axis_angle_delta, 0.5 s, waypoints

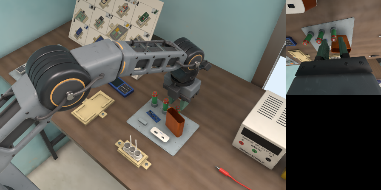R 622 -192 98, 0 0 -100, -6 -100 0, 29. Camera 134 -426 732, 52 40 -75, 61 -80 -1

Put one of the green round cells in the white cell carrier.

position: 0.2 -0.2 -3.3; rotation: 0.01 0.03 -1.00 0.5
